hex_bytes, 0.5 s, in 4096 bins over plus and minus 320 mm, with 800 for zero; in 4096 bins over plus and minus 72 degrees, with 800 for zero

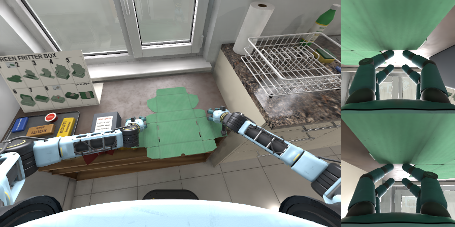R 241 631 428, -9 71 70, -99 0 -13, 16, tips 19 -16 131, 19 16 131, -19 16 131, -19 -16 131. L -176 631 371, -10 70 70, -99 0 -15, 16, tips 18 16 131, 19 -16 131, -19 -17 131, -19 16 131. Base. Head 0 56. Camera 1398, 0 83 56, 100 0 0

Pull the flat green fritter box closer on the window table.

7EE8077E97FF80B801CCF8007EE7F980080C80780080B7FF8007F57FF8027F37D78017F87FFD078008008008007F97FC800800800800800800800800800800800
